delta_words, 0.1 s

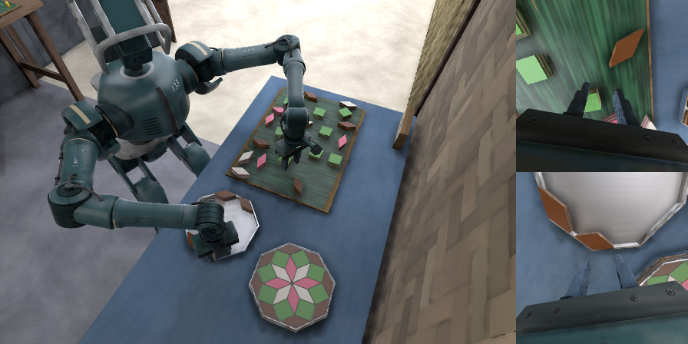R -110 837 339, 0 100 0, 91 0 42, 41. L 110 837 663, 0 100 0, -80 0 -60, 41. Base. Camera 902, 0 80 60, 100 0 0

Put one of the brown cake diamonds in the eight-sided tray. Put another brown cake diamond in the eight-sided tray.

R right 5 near 6 cw 10 L right 40 away 35 ccw 5 B500500500
